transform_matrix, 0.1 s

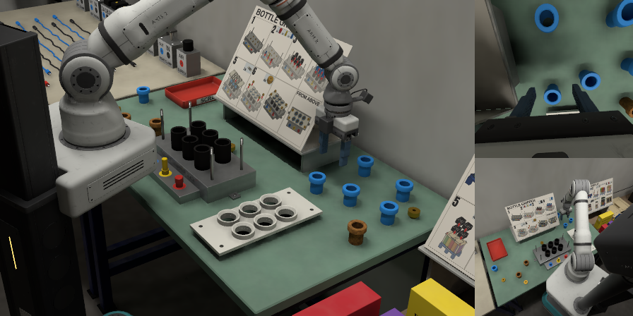R 474 -415 921, 0 1 -100, -33 -94 -1, 66. Base. Camera -820 -1070 1731, 70 52 -50, 60 -80 1
matrix: 0.942 -0.335 0.000 0.474 -0.335 -0.942 0.007 -0.415 -0.002 -0.006 -1.000 0.921; gripper: 0.066
base: 0.000 0.000 0.000

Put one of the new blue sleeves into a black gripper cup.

matrix: 0.945 -0.328 0.000 0.527 -0.328 -0.945 0.001 -0.434 0.000 -0.001 -1.000 0.918
